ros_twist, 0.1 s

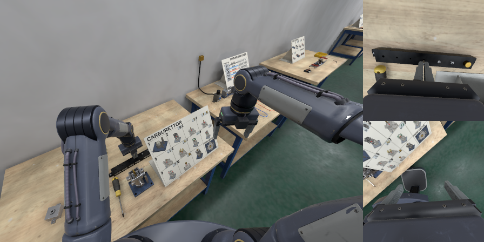R 391 -214 369, 0 0 -100, 0 -100 0, 110. L 524 240 61, 0 0 -100, 55 -84 0, 3. Base. Camera 55 -5 771, 72 -4 -69, -6 -100 0

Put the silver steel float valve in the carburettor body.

right_twist: {linear: {x: 0.000, y: 0.000, z: 0.000}, angular: {x: 0.00, y: 0.00, z: 0.00}}
right_gripper: {position: 0.110}
left_twist: {linear: {x: 0.000, y: 0.000, z: 0.000}, angular: {x: 0.00, y: 0.00, z: 0.00}}
left_gripper: {position: 0.000}
cmd_vel: {linear: {x: 0.000, y: 0.000}, angular: {z: 0.00}}
